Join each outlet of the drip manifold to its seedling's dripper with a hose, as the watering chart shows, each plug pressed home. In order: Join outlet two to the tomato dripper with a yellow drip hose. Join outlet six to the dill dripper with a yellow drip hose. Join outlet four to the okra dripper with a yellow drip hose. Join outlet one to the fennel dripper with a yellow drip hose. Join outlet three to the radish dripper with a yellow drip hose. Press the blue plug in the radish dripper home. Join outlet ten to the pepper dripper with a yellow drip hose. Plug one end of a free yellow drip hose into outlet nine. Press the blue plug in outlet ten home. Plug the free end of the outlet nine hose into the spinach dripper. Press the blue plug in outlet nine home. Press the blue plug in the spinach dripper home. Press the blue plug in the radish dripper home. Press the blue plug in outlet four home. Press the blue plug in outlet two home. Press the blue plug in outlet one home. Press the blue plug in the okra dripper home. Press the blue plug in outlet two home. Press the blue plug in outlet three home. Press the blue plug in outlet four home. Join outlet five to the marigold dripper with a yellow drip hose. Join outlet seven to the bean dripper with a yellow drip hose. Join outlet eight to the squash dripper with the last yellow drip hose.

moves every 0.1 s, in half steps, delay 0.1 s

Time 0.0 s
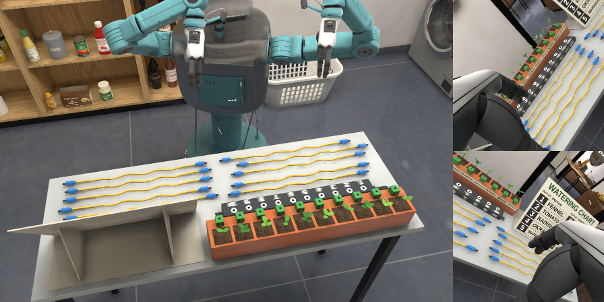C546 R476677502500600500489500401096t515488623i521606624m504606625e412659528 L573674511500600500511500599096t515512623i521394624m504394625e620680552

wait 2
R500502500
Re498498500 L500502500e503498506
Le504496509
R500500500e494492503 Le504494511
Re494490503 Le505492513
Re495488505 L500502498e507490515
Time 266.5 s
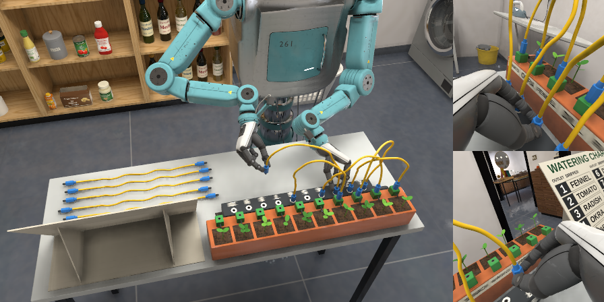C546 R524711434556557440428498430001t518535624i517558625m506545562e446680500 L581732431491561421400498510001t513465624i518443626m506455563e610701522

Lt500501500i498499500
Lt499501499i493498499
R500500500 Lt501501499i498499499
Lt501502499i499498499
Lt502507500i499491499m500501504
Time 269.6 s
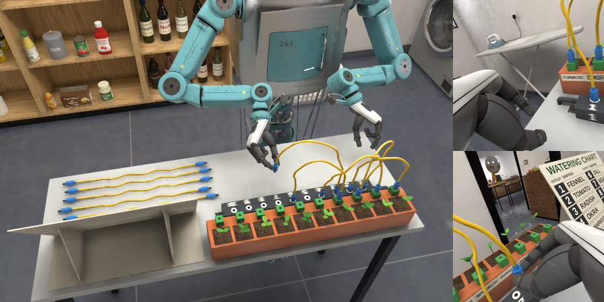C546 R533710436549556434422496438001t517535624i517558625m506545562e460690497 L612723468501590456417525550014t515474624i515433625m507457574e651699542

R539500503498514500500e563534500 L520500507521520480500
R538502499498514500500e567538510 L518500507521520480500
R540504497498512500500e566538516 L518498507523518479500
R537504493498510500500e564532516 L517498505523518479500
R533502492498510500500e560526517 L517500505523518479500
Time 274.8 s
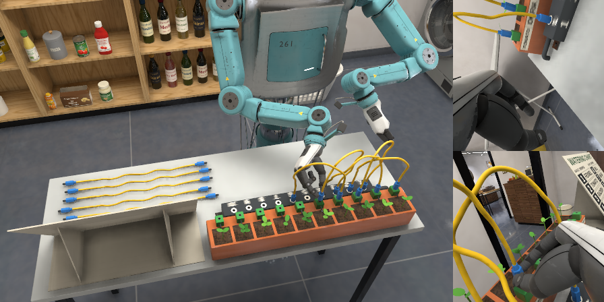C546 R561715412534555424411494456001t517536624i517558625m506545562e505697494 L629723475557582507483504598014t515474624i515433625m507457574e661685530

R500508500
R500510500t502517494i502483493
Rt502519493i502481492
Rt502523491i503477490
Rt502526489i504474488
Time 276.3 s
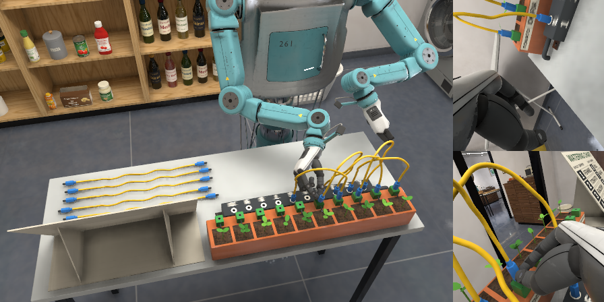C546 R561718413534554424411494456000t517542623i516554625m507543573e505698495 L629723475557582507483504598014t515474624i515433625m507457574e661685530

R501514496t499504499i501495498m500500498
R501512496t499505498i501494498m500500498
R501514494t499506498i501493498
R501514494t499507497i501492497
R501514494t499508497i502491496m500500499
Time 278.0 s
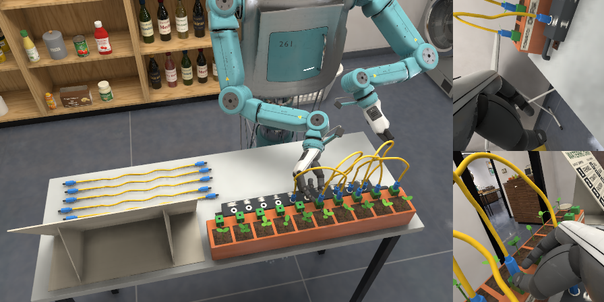C546 R561719413534555424410495456015t516526624i516568625m507544573e505698496 L629723474557582507483504598014t515474624i515433625m507457574e661685530

R505486493506506497500t497492500
R504486491507508497500t499500500
R504490487506508497500t501504500
R506494487506508497500
R502498491
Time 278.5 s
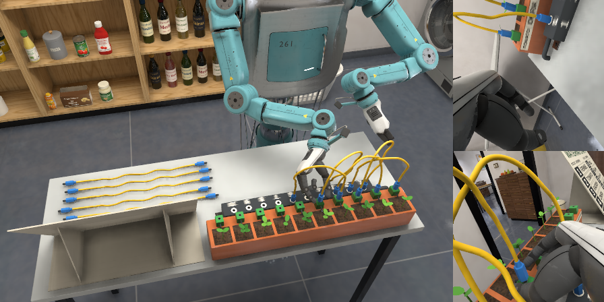C546 R562717410531558425408500462016t515524624i515568625m507544574e510695494 L629723474557582507483504598014t515474624i515433625m507457574e661685530

hold
hold
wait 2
R500496500
R500492502
R500492502
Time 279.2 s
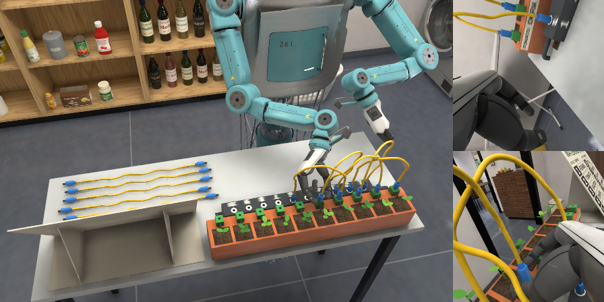C546 R562716410531558425407500462016t515525624i515568625m507544574e511695494 L629723475557582507483504598014t515474624i515433625m507457574e661685530

R498496502
R500498502
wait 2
R500500500
Rt500502500i500498500
Rt500504500i500495500
Rt500504500
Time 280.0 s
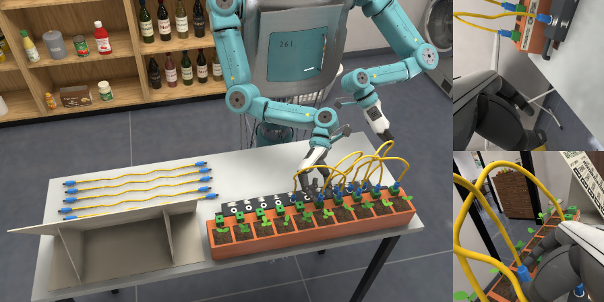C546 R562715410531558425407500462013t515527624i515567625m507544574e511695494 L629723475557582507483504598014t515474624i515433625m507457574e661685530

Rt500504500i500495500
Rt500504500i501495500
Ri501495500
Rt500504500i501495500
Rt500504500i500499500
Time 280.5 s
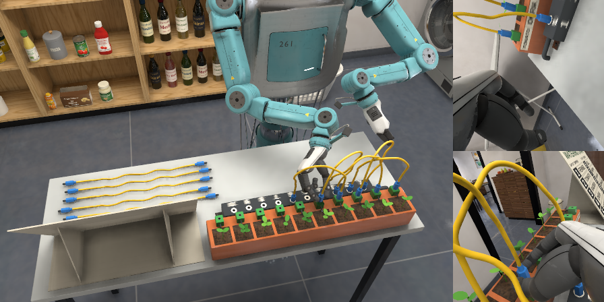C546 R562715410531558425407500462005t515532624i516560626m507544574e511695494 L629723475557582507483504598014t515474624i515433625m507457574e661685530

Rt500505499i501493498
Rt502519493i504479492m500500498
Rt504532485i507467483m500500497
Rt505536481i506464478m500500497
Rt504537481i504464478m500500497
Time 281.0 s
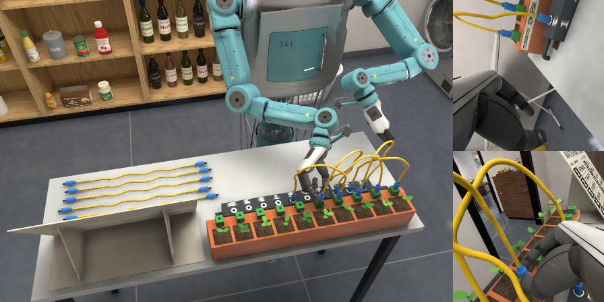C546 R563715410531558425407500462001t515535624i517557625m507544571e511695494 L629723475557582507483504598014t515474624i515433625m507457574e661685530

Rt506536482i507464479m500500497
Rm500500497
R498506500t506536481m500500497
R498512500498500498500
R498516502m500500497
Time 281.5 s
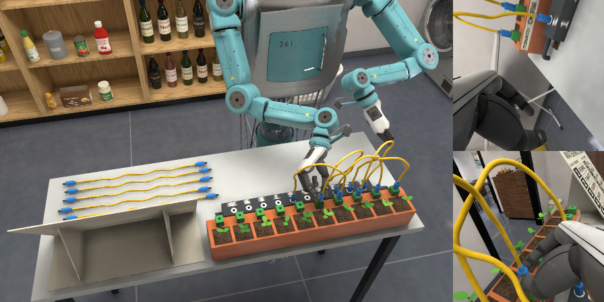C546 R562715410531558424407500462001t515535624i516557625m507544567e510695494 L629723475557582507483504598014t515474624i515433625m507457574e661685530

R498518502498502498500
Rm500500497
R500516502
R500516502
R500518502m500501499
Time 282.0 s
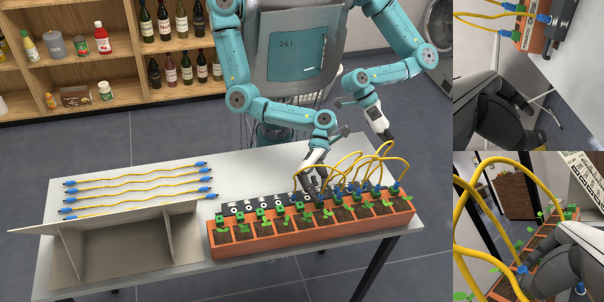C546 R562717410531555423407500463001t516535624i516558625m507544564e511696495 L629723475557582507483504598014t515474624i515433625m507457574e661685530

R500514500
R500514500
R500516500
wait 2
R500514500
R500508500
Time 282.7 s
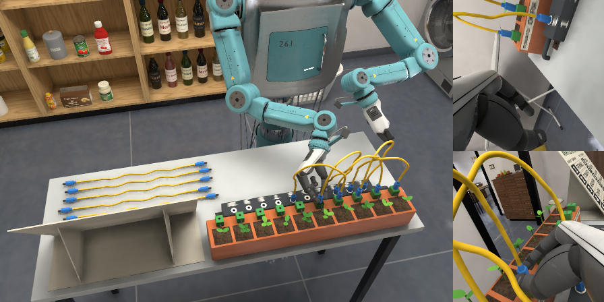C546 R562717410531555423407500463001t516535624i516558625m507545563e511696495 L629723475557582507483504598014t515474624i515433625m507457574e661685530

R500502500
R500496500
R500494500
R500492500
R500490500
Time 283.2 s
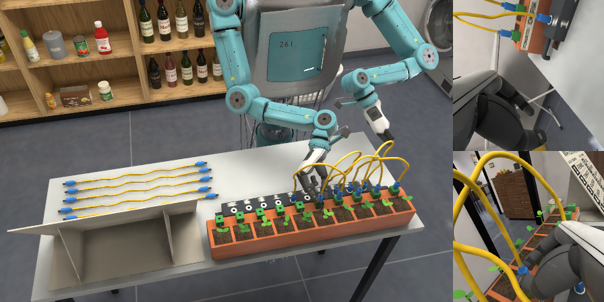C546 R562717410531557423407501463001t514535624i516558625m507545563e511696495 L629723474557582507483504598014t515474624i515433625m507457574e661685530

hold
hold
hold
hold
hold
hold
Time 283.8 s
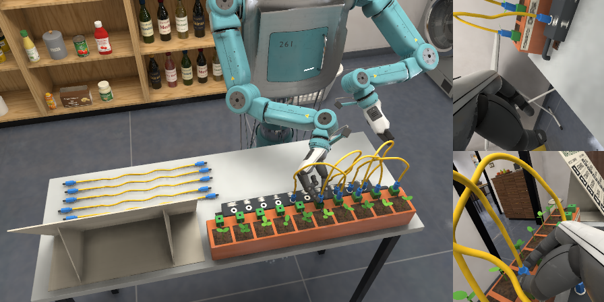C546 R563716410531556423407501463001t514535624i516558625m507545563e511696495 L629723474557582507483504598014t515474624i515433625m507457574e661685530

Rt504519493i504480492
Rt501500500i500499500
Rt500499500i499501500
Rt500498500i496502500
R498500502i499502499
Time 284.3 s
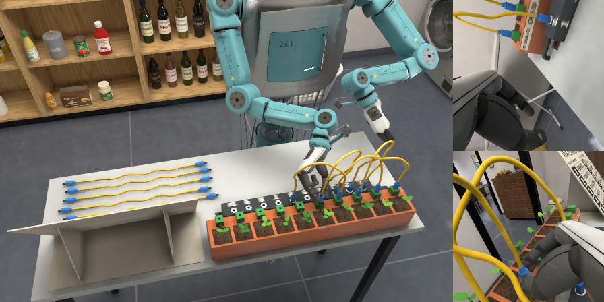C546 R562715410531556423407501463005t513533624i516560626m507545563e511696494 L629723475557582507483504598014t515474624i515433625m507457574e661685530

Rt501498499i499502499
Rt501494500i499507499m500498503
Rt501493500i499506500m500497505
Rt501496501m500499507
R500502500m500500504
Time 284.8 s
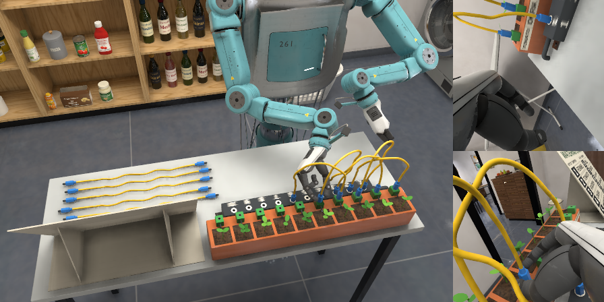C546 R562715410531556423407500463013t514527624i515566625m507542567e510696495 L629723475557582507483504598014t515474624i515433625m507457574e661685530

Rm500500503
Rm499500502
R497498507m499500502
R493496516m500500502
R488494525m500500502
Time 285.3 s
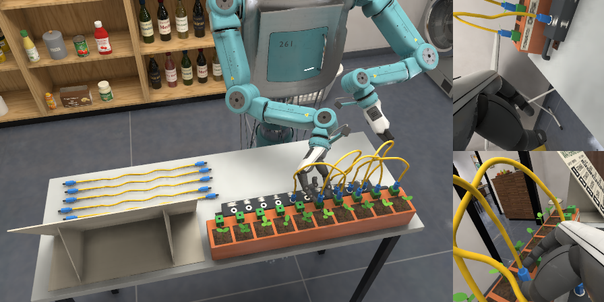C546 R562715412531556423407501463014t515526624i515567625m506542571e509697495 L629723475557582507483504598014t515474624i515433625m507457574e661685530

R486492535
R484488546m500501502
R481486552
R477484561e468518522
R470484569e460518524
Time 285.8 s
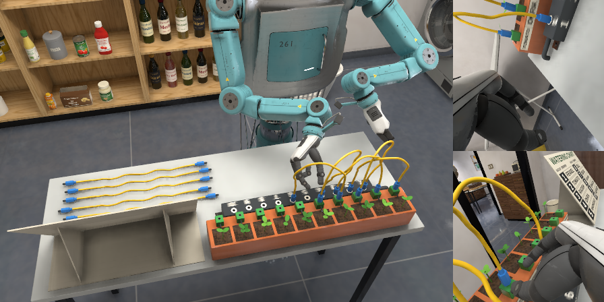C546 R558712423531556423407501463014t515526624i515567625m507543574e502702501 L629723475557582507483504598014t515474624i515433625m507457574e661685530

R455484563503498504500
R434484549506492511500
R418486532507488517500e424514529
R412490517510486522500e419506525
R414494508511484526500e414490510
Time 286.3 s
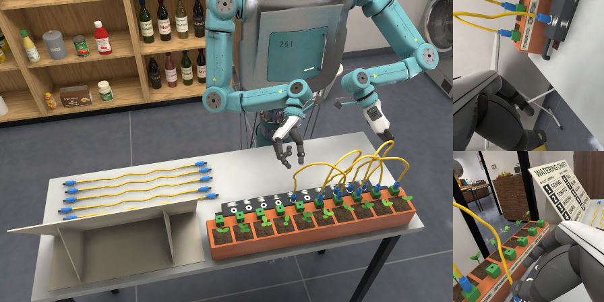C546 R539708437530564429411493455014t515526624i515567625m507543574e484705508 L629723475557582507483504598014t515474624i515433625m507457574e661685530

R419494501513482526500e414478498
R424496496513482526500e418474495
R430500495513482528500e422470496
R432504495513480528500e426466498
R434502494513480528500e426460498
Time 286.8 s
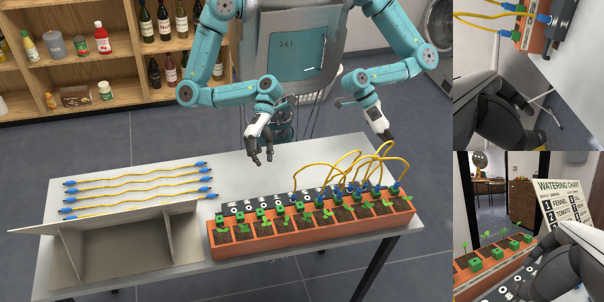C546 R519708437524579443424478439014t515526624i515567625m507543574e462698508 L629723475557582507483504598014t515474624i515433625m507457574e661685530

R436502494513482528500e431456499
R438502493513482526500e437454500
R440506493513482526500e439454501
R441508491513482528500 Le503494495
R443508490513482528500 L493500497
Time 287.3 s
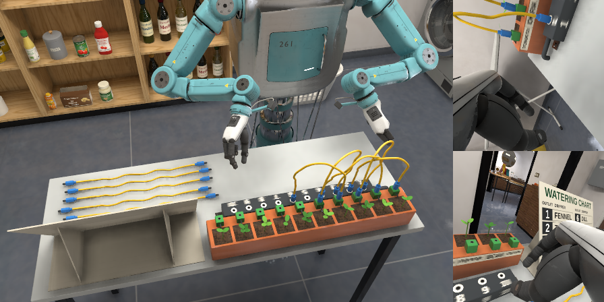C546 R503710437512589456441471425014t515526624i515567625m507543574e445685508 L629723475557582507483504598014t515474624i515433625m507457574e662684529

R446510494515482526500 L480504492
R448512495515480526500 L465504486
R450512493513480526500 L454502482
R452514493513482528500 L445502478
R456514494513482528500 L436504475e425548490
